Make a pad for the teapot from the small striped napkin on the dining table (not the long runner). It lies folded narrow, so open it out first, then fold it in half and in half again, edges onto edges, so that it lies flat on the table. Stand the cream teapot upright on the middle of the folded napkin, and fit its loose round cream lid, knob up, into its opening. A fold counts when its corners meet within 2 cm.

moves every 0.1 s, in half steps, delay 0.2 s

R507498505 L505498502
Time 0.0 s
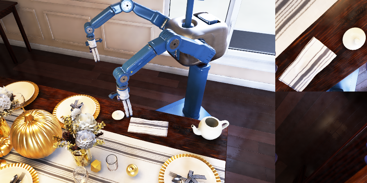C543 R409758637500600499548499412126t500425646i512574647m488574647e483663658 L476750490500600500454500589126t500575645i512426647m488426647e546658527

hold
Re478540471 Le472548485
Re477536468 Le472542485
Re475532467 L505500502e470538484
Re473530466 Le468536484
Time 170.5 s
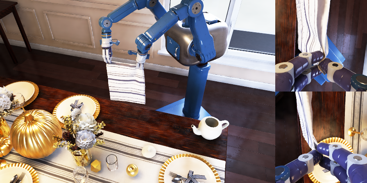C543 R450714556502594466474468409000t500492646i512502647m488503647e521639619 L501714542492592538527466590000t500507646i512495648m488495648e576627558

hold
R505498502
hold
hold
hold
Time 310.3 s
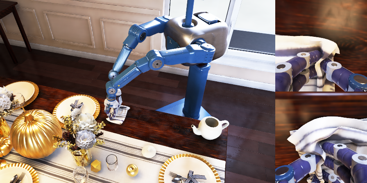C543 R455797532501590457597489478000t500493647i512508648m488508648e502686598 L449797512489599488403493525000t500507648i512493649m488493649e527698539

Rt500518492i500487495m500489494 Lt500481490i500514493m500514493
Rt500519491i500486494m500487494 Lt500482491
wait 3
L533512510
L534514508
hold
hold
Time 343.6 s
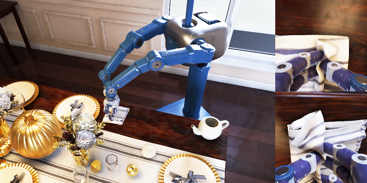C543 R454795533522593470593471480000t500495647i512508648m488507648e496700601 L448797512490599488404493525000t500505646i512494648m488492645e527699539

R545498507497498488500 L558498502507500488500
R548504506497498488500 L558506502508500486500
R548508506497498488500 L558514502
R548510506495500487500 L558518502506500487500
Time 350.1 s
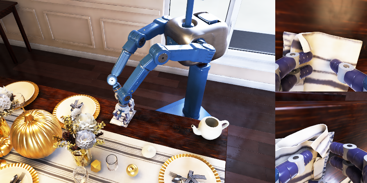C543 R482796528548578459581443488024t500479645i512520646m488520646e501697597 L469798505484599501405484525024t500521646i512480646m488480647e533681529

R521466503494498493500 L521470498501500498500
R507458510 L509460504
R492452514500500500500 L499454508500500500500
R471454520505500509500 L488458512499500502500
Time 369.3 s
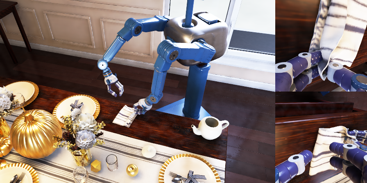C543 R460777545539585466587454483024t500479645i512520646m488520646e496679607 L493796523448582524419443518000t500507646i512495647m488496648e544669518

hold
hold
hold
hold
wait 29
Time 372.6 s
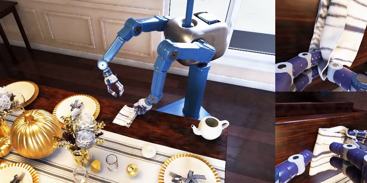C543 R460777545539585466587454483024t500479645i512520646m488520646e496679607 L493796523448582524419444518000t500507646i512495647m488496648e544669518

hold
hold
hold
hold
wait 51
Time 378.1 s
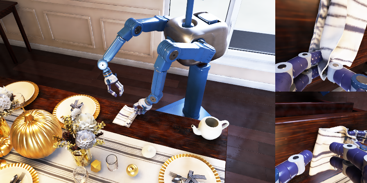C543 R460777545539585466587454483024t500479645i512520646m488520646e496679607 L493796523448582524419444518000t500507646i512495647m488496648e544669518

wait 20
L513498506495502487500
L517496505488504473500t500493495i500503497m500505496
L516494503485506469500t500510499i500487500m500488499
L516496503485506469500t500522499i500477500m500480499
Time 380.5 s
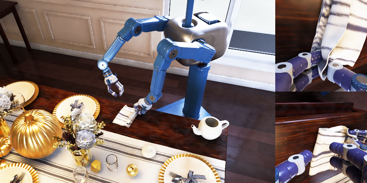C543 R461777545539585466587454483024t500479645i512520646m488520646e496679607 L495796523459589520413455522000t500507646i512495646m488496647e543666522

L514500502485504474500t500525500i500474500m500473499
L514502504486504476500i500482500m500480500
L511502505487504479500t500508500
L509502504488506482500i500497500
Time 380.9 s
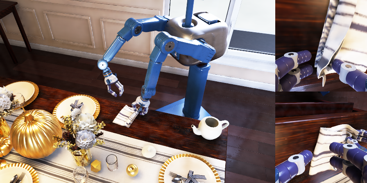C543 R460777545539585466587454483024t500479645i512520646m488520646e496680607 L496796522476596513408473529040t500530645i512472646m488473646e540663532

L508502501488506482500
L508504497488508482500
L505504489491508485500
L503502484494508489500
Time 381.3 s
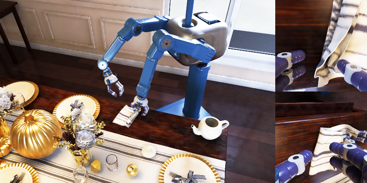C543 R460777545539585466587454483024t500479645i512520646m488520646e496679607 L497797520491600504407490536046t500532645i512469646m488469646e537664538

L501502478495506491500
L501502478496506494500
L500500480
L498498479498502499500
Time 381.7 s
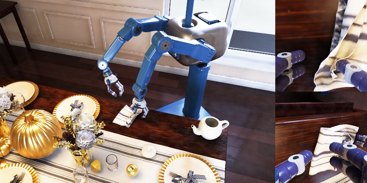C543 R460777545539585466587454483024t500479645i512520646m488520646e496679607 L497798516497600501408497540046t500532645i512469646m488469646e537667535

L498498479498502499500
L497498481
L500498489
hold
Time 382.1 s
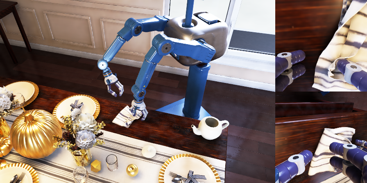C543 R460777545539585466587454483024t500479645i512520646m488520646e496679607 L496798511498600500409498541046t500532645i512469646m488469646e537668531

hold
hold
hold
R513500499502504501500t500494500i500506500m500507500 L502484505
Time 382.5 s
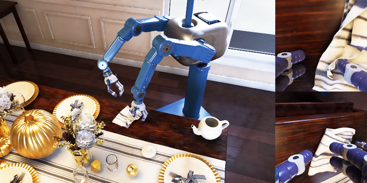C543 R460777545539585466587454483024t500479645i512520646m488520646e496679607 L496798510498600500409498541046t500532645i512469646m488469646e538668531

R519502495504508502500t500493500i500507500 L499470506t500496500i500503500m500503500
R524504491504510502500 L495462507t500497500
R526506490504510502500 L491464500501500503500t500495499i500504499m500504499
R529510489505512502500 L478468486t500499500i500500501m500500501
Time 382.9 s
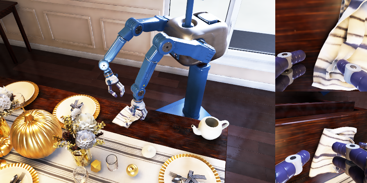C543 R463779544536587466586455477037t500472645i512526646m488526646e497678605 L495792511497600500409498541041t500529645i512471646m488471646e539665533

R528512486506516501500 L463472470503500503500i500501500m500500501
R531516483505518498500 L455474463502500505500m500500501
R533516484504518495500 L457480464i500501500
R537516481502516490500 L456486465500500504500
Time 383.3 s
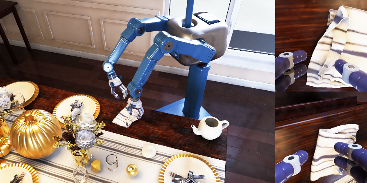C543 R468783540532588466582456464038t500472645i512527646m488527646e501677602 L486786504494600501409494541040t500529645i512472646m488472647e540664530

R539516480503514484500 L458492466
R538516479501512483500 L463496470
R530510481500510485500 L471500476501500503500
R522504490 L485500489
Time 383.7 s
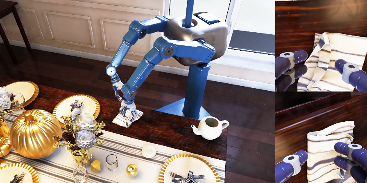C543 R474786536537586465574450456038t500472645i512527646m488527646e503681599 L478785497494600502409493541040t500529645i512472647m488472647e539671525

hold
R509496504498500499500
L505496502
hold
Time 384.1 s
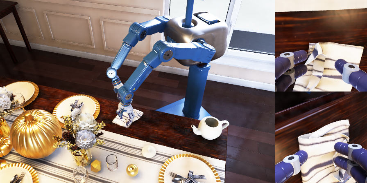C543 R475787535539585464571447454038t500472645i512527646m488527646e503683598 L475785496493600502409492541040t500529645i512472647m488472647e538673524

L504498502
R508496501
R508496501 L504498502
hold
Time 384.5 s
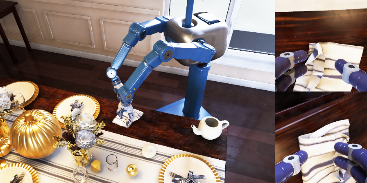C543 R475787535539585464571447454038t500472645i512527646m488527646e503683598 L475785495493600502409492541040t500529645i512472647m488472647e539673524

hold
hold
L500500511496538500500t500504500i500496500m500496499
L496504520491576500500
L495504526489588500500t500504500m500496500
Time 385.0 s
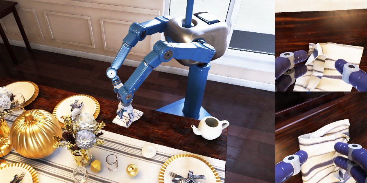C543 R475787534539585464571447454038t500472645i512527646m488527646e503683598 L475786496493600502414493551041t500529645i512472647m488472647e538673525

L495504526490588498500m500498500
L496506524490592498500
L496506524493590497500
L496506524493590497500
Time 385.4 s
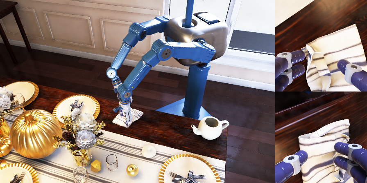C543 R475787535539585464571447454038t500472645i512527646m488527646e503683598 L473787501494600498464500593048t500533645i512468647m488468647e536674529

L496506524493592497500
L496506524493590495500
L497506523493584495500
L500516515495552498500
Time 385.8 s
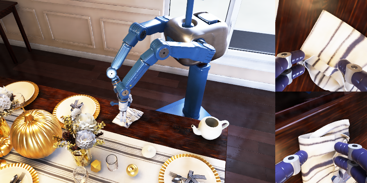C543 R475787535539585464571447454038t500472645i512527646m488527646e503683598 L471789505496600496529505596048t500533645i512468647m488468646e534675533

L503528508498520499500
L505534502
L509530500
L517518497
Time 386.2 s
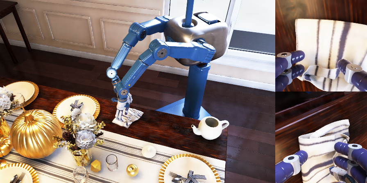C543 R475787535539585464571447454038t500472645i512527646m488527646e503683598 L471794507496600495551506586048t500533645i512468647m488468646e532680534

L522504494
L523496493
L524496491
L524496491
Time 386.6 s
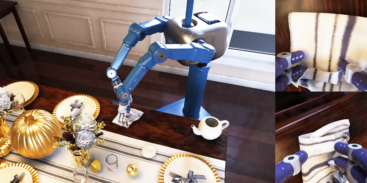C543 R475787535539585464571447454038t500472645i512527646m488527646e503683598 L474797505496600495550506586048t500533645i512468647m488468646e533680532

L524496491
L522496490
L521496492
L515496496
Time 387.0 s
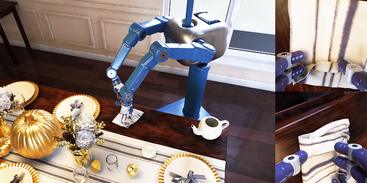C543 R475787534539585464571447454038t500472645i512527646m488527646e503683598 L478797502496600495551506586048t500533645i512468647m488468646e534677530

hold
hold
hold
R496488514497494501500 L513498499
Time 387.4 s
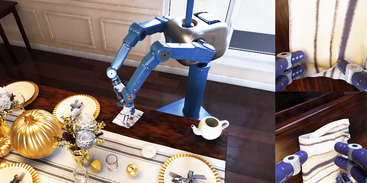C543 R475787535539585464571447454038t500472645i512527646m488527646e503683598 L480797501496600495550506586048t500533645i512468647m488468646e535676529

R485478524496488505500 L522498494
R478474530495486507500 L525498493
R478476530495488507500 L523498493
R477476532495488507500 L524498491
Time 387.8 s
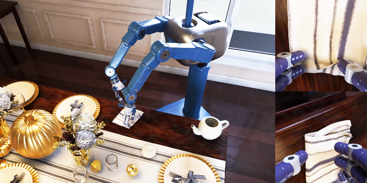C543 R471784538539585464576449459038t500472645i512527646m488527646e501681601 L483797500496600495550506586048t500533645i512468647m488468646e536675528

R480476531497486507500 L524498491
R481476529497486507500 L526498490
R483480523498490505500 L526494492
R494488515 L522480494
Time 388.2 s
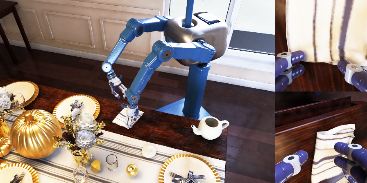C543 R465780545537586466582452469038t500472645i512527646m488527646e498678605 L488797497496600495550506586048t500533645i512468647m488468646e538673525

R502494505 L513466499
R508496501498498499500 L502460514
R508496501 L492460534
L482464551
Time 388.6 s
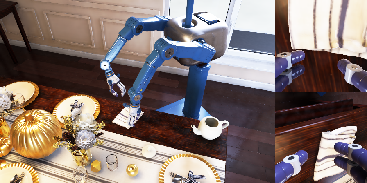C543 R463779546537586466583452470038t500472645i512527646m488527646e497677606 L490791498496600495550506586048t500533645i512468647m488468646e540668525

L476468559
L478474554
L484480541
L492488523
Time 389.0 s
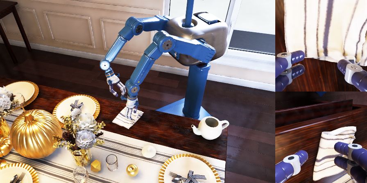C543 R463779546538586466583452470038t500472645i512527646m488527646e497677606 L485785508496600494550507586048t500533645i512468647m488468646e538663537

hold
hold
hold
hold
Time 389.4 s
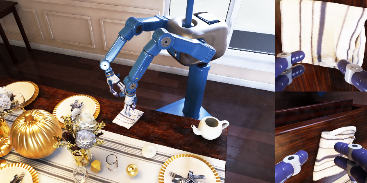C543 R463779546538586466583452470038t500472645i512527646m488527646e497677606 L484784511496600495550507586048t500533645i512468647m488468646e538663539

L505498504
hold
L504498506
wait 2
L503496503
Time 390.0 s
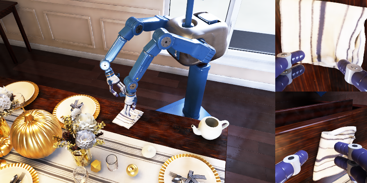C543 R463779546538586466583452470038t500472645i512527646m488527646e497677606 L484784511496600495550506586048t500533645i512468647m488468646e538663539

R505496504 L502496505502496501500t500495500i500505500m500505500
R496494514500500504500 L493498516504468502500
R488490523501500507500 L483498529507438503500t500499500i500501500m500501500
R483488529502500510500 L478498536508422501500t500496499i500504499m500503499
R481488529502502510500 L477500538509418500500t500500501i500501500m500501500
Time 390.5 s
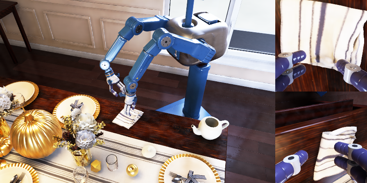C543 R462779548536587466584454470038t500472645i512527646m488527646e497676607 L482784513496600496536505593041t500529645i512472647m488471646e537663541

R484490526501502507500 L478502540509418500500t500495499i500504499m500504499
R486490522501500507500 L479502543508420501500t500491498i500507499m500507499
R487492519502500505500 L481504544508422501500t500501500i500499500m500500501
R490492517502500505500 L482506547508422501500t500503501i500498501
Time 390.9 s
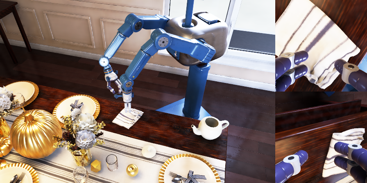C543 R457777553530590467586459468038t500472645i512527646m488527646e496672610 L477784520498600500477499597036t500527645i512474646m488474646e534667545

R494492515 L482506545506426501500m500497501
R495494511500500504500 L488506538506436501500
R499496506 L494502524506464501500
R504496502
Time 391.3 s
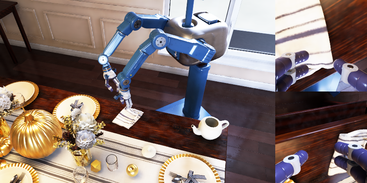C543 R453776557527591468587463468038t500472645i512527646m488527646e496671612 L472786530497600503425495566037t500528645i512474647m488473647e532670550

hold
hold
L506512507499500497500
L507528510498500495500
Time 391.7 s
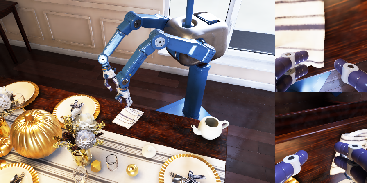C543 R453776557526591469587464468038t500472645i512527646m488527646e496671612 L472787531496600505422494562037t500528646i512474647m488473647e532670550

L508536512498500495500
L506536511498502495500
L506534511498502495500
L509530510497500497500
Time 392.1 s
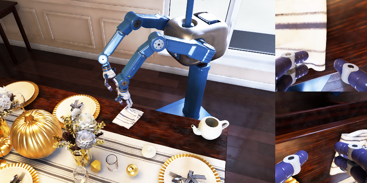C543 R453776557526591469587464468038t500472645i512527646m488527646e496671612 L472793532500600503421498562037t500528646i512474647m488473647e530676550

L508514508498500499500
hold
hold
hold
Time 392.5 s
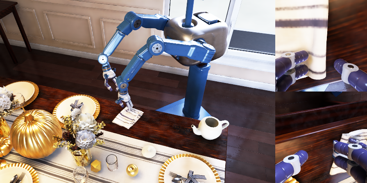C543 R453776557526591469587464468038t500472645i512527646m488527646e496671612 L473798532503600501422501562037t500528646i512474647m488473647e529680550

hold
Lt500495500i500505500m500505500
hold
Lt500495500i500506500m500505500
Lt500495500i500506500m500505500
Lt500495500i500505500m500505500
